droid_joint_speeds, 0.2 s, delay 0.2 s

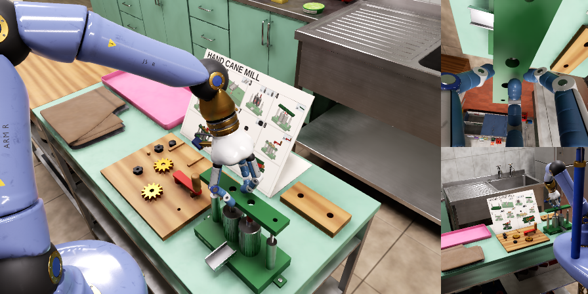R joints -56 28 -65 113 6 50 7, 466 -66 180, 4 -35 -94, 96 -26 13, 28, tips 0 -38 146, 19 12 147, 5 -2 133. Torso joints 584. Base. Camera 116 -414 720, 49 59 -64, 74 -67 -5

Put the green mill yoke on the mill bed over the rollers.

[0.03, 0.03, 0.04, 0.02, 0.03, -0.05, -0.01, 0.91, 0.000, -0.005, 0.005, 0.000, 0.000, 0.000, 0.000, 0.000, 0.000, 0.000, 0.000, 0.000, 0.00]
